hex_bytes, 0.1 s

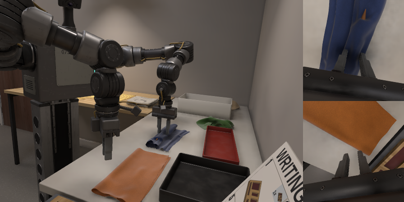R -118 291 555, 0 100 0, 39 0 -92, 22. L 75 351 916, 0 100 0, -93 0 38, 30. Base. Camera 1161, 1 22 98, 100 -5 0

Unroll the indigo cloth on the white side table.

800800800800800800CD07F87F87CD800800800B9A800800800
